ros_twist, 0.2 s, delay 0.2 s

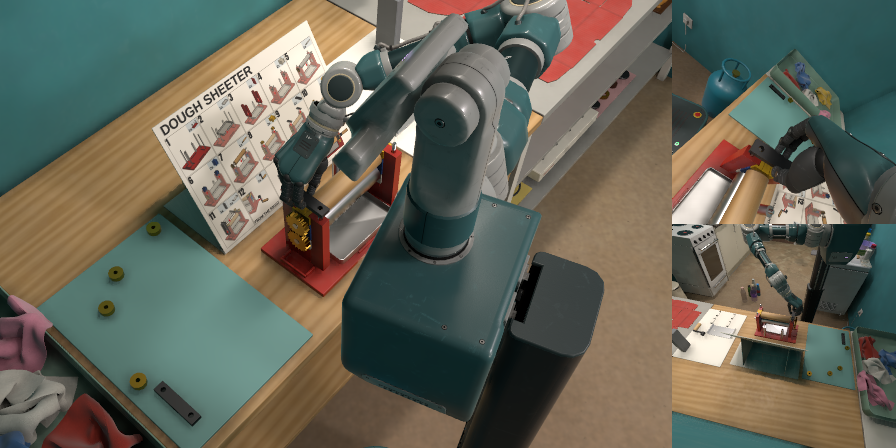R 353 -275 205, 8 -1 -100, 26 97 1, 17, tips 15 28 124, 23 61 125, 6 60 126, -10 43 56, -22 41 51. Base. Camera -39 460 1220, 25 -55 -80, -91 -41 0

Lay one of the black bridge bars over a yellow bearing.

twist: {linear: {x: 0.005, y: 0.001, z: -0.008}, angular: {x: 0.02, y: 0.13, z: 0.02}}
gripper: {position: 0.003}
thumb: {thumb_x: 0.000, thumb_y: 0.000, thumb_z: 0.000}
index: {index_x: 0.000, index_y: 0.000, index_z: 0.000}
middle: {middle_x: 0.000, middle_y: 0.000, middle_z: 0.000}
ring: {ring_x: 0.000, ring_y: 0.000, ring_z: 0.000}
little: {little_x: 0.000, little_y: 0.000, little_z: 0.000}
cmd_vel: {linear: {x: 0.000, y: 0.000}, angular: {z: 0.00}}
